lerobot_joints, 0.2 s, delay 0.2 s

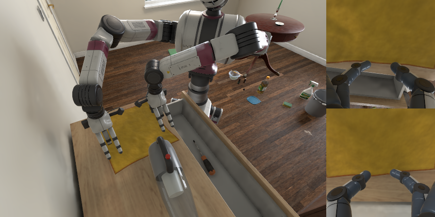R joints 113 28 47 59 -56 -74 -31, 661 -303 240, 0 0 -100, 64 77 0, 36, tips 0 -28 145, 23 102 129, 0 26 147, -23 102 129. L joints 118 -15 60 72 -53 -67 122, 478 -149 240, 0 0 -100, -64 -77 0, 36, tips 0 28 145, 23 -103 129, 0 -26 147, -23 -103 129. Torso joints 241. Camera 962 45 826, -65 -21 -73, -31 95 0
{"right_j1.pos": 113.4, "right_j2.pos": 27.8, "right_j3.pos": 46.9, "right_j4.pos": 59.4, "right_j5.pos": -56.2, "right_j6.pos": -73.6, "right_j7.pos": -30.6, "right_grip.pos": 28, "right_thumb_x.pos": 0.0, "right_thumb_y.pos": -27.9, "right_thumb_z.pos": 145.0, "right_index_x.pos": 23.0, "right_index_y.pos": 102.4, "right_index_z.pos": 129.2, "right_middle_x.pos": 0.0, "right_middle_y.pos": 25.6, "right_middle_z.pos": 146.6, "right_ring_x.pos": -23.0, "right_ring_y.pos": 102.4, "right_ring_z.pos": 129.2, "left_j1.pos": 117.7, "left_j2.pos": -14.6, "left_j3.pos": 60.2, "left_j4.pos": 71.9, "left_j5.pos": -52.6, "left_j6.pos": -67.0, "left_j7.pos": 122.0, "left_grip.pos": 29, "left_thumb_x.pos": 0.0, "left_thumb_y.pos": 28.0, "left_thumb_z.pos": 144.8, "left_index_x.pos": 23.0, "left_index_y.pos": -102.7, "left_index_z.pos": 129.0, "left_middle_x.pos": 0.0, "left_middle_y.pos": -26.0, "left_middle_z.pos": 146.8, "left_ring_x.pos": -23.0, "left_ring_y.pos": -102.7, "left_ring_z.pos": 129.0, "t1.pos": 240.9}

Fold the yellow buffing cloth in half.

{"right_j1.pos": 112.3, "right_j2.pos": 27.8, "right_j3.pos": 46.7, "right_j4.pos": 59.4, "right_j5.pos": -56.4, "right_j6.pos": -72.4, "right_j7.pos": -30.3, "right_grip.pos": 28, "right_thumb_x.pos": 0.0, "right_thumb_y.pos": -27.6, "right_thumb_z.pos": 145.0, "right_index_x.pos": 23.0, "right_index_y.pos": 103.1, "right_index_z.pos": 128.6, "right_middle_x.pos": 0.0, "right_middle_y.pos": 25.8, "right_middle_z.pos": 146.2, "right_ring_x.pos": -23.0, "right_ring_y.pos": 103.1, "right_ring_z.pos": 128.6, "left_j1.pos": 114.7, "left_j2.pos": -14.6, "left_j3.pos": 61.5, "left_j4.pos": 70.7, "left_j5.pos": -55.8, "left_j6.pos": -68.2, "left_j7.pos": 122.4, "left_grip.pos": 29, "left_thumb_x.pos": 0.0, "left_thumb_y.pos": 27.9, "left_thumb_z.pos": 144.9, "left_index_x.pos": 23.0, "left_index_y.pos": -103.1, "left_index_z.pos": 128.9, "left_middle_x.pos": 0.0, "left_middle_y.pos": -26.4, "left_middle_z.pos": 146.9, "left_ring_x.pos": -23.0, "left_ring_y.pos": -103.1, "left_ring_z.pos": 128.9, "t1.pos": 240.9}
